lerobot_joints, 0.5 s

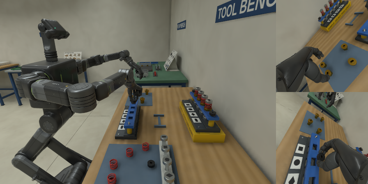R joints 91 25 -87 95 88 -55 1, 476 40 968, 1 1 -100, 35 94 1, 24, tips 16 28 124, 24 66 125, 7 67 125, -10 43 56, -22 42 51. L joints 87 84 -73 105 90 -64 4, 458 417 1021, 0 0 -100, -96 29 0, 66, tips 15 -6 124, 24 -87 126, 6 -88 126, -10 -40 66, -21 -39 60. Torso joints 280. Base. Camera 591 -853 1359, -9 93 -35, 100 8 -4
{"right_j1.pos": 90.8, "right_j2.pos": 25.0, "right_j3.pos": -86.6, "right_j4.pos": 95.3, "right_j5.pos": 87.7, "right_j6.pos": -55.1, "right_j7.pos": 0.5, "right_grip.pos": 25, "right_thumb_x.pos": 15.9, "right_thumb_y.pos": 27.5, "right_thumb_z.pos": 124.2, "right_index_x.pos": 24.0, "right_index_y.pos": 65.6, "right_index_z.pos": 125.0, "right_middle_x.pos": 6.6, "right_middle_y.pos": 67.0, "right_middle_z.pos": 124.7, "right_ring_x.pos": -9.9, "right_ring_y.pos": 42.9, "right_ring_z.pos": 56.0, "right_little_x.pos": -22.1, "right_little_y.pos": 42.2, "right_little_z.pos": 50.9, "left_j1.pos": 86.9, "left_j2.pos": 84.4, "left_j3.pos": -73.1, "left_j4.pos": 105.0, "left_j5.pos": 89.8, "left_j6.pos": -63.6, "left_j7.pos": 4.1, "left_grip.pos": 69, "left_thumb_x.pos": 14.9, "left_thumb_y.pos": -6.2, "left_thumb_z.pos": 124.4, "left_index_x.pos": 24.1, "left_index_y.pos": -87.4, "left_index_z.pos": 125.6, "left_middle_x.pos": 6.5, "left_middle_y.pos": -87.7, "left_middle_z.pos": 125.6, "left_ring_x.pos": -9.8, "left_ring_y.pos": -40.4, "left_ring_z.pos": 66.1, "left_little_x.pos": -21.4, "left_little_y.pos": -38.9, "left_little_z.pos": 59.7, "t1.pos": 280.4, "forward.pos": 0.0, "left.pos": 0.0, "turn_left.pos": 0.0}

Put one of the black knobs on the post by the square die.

{"right_j1.pos": 90.2, "right_j2.pos": 7.7, "right_j3.pos": -86.6, "right_j4.pos": 82.8, "right_j5.pos": 86.0, "right_j6.pos": -54.8, "right_j7.pos": 1.0, "right_grip.pos": 9, "right_thumb_x.pos": 17.9, "right_thumb_y.pos": 44.6, "right_thumb_z.pos": 119.1, "right_index_x.pos": 22.6, "right_index_y.pos": 56.7, "right_index_z.pos": 122.4, "right_middle_x.pos": 6.3, "right_middle_y.pos": 59.0, "right_middle_z.pos": 122.0, "right_ring_x.pos": -10.1, "right_ring_y.pos": 42.3, "right_ring_z.pos": 55.9, "right_little_x.pos": -21.8, "right_little_y.pos": 42.3, "right_little_z.pos": 50.9, "left_j1.pos": 87.0, "left_j2.pos": 84.4, "left_j3.pos": -73.1, "left_j4.pos": 105.1, "left_j5.pos": 89.8, "left_j6.pos": -63.6, "left_j7.pos": 4.3, "left_grip.pos": 69, "left_thumb_x.pos": 15.0, "left_thumb_y.pos": -5.7, "left_thumb_z.pos": 124.4, "left_index_x.pos": 24.1, "left_index_y.pos": -87.3, "left_index_z.pos": 125.6, "left_middle_x.pos": 6.5, "left_middle_y.pos": -88.1, "left_middle_z.pos": 125.6, "left_ring_x.pos": -9.8, "left_ring_y.pos": -40.4, "left_ring_z.pos": 66.1, "left_little_x.pos": -20.9, "left_little_y.pos": -38.9, "left_little_z.pos": 59.1, "t1.pos": 280.6, "forward.pos": 0.1, "left.pos": -0.2, "turn_left.pos": 0.0}
